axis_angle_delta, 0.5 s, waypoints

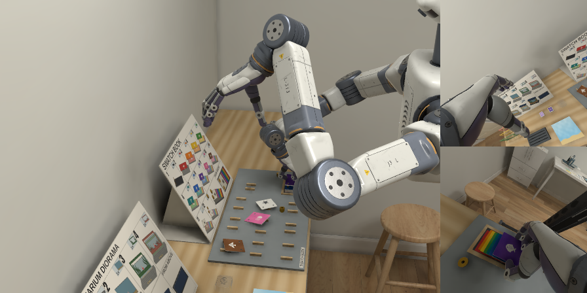R 421 -427 41, 13 -22 -97, -99 0 -13, 34, tips 15 14 111, 15 79 112, 6 45 62, -10 43 56, -22 42 51. L 519 247 548, 0 0 -100, -100 0 0, 96, tips 15 12 123, 21 -106 124, 4 -106 125, -13 -107 122, -28 -104 102. Base. Camera 329 1364 1015, 18 -89 -42, -98 -19 -2

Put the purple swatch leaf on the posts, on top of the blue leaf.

right position: 0.0 0.0 -0.3; rotation: 0.55 0.82 0.12 0.3; gripper: 1.8; thumb: 0.0 0.7 -0.1; index: 0.1 -0.6 -0.1; middle: 0.0 0.0 0.0; ring: 0.0 -0.1 0.1; little: 0.1 0.0 0.1
base: 0.0 0.0 0.0
